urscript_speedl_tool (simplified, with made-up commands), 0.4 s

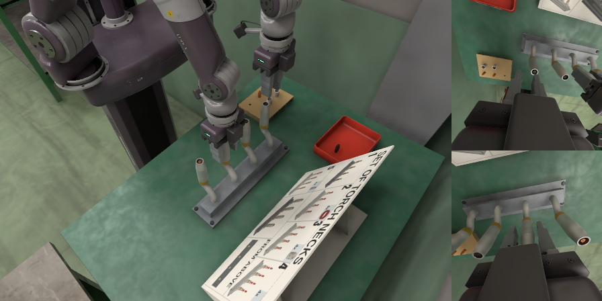R -28 579 432, 0 100 0, -67 0 -74, 42. L 91 497 565, 0 100 0, -68 0 -74, 24. Base. Camera 1581, -4 80 60, 100 5 0

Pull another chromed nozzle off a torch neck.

right: speedl(in_tool([0.000, 0.001, 0.003, 0.00, 0.00, 0.00]), a=5)
right: rq_move(218)
left: speedl(in_tool([0.000, 0.000, 0.000, 0.00, 0.00, 0.00]), a=5)
left: rq_move(189)
set_base([0.000, 0.000, 0.000])
